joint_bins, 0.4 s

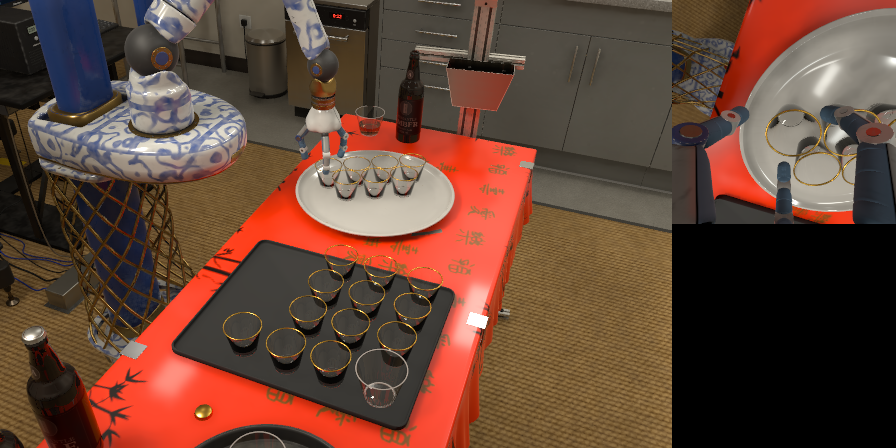R joints -59 44 -26 122 47 24 -3, 363 229 80, 0 0 -100, 100 -1 0, 90, tips 0 -52 147, 47 27 147, -46 27 147. Torso joints 576. Base. Camera 913 -1038 865, -30 75 -58, 92 38 1

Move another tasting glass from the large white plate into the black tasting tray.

136 136 137 126 134 120 122 102 128 136 128 119 123 128 136 122 128 128 128 128 128
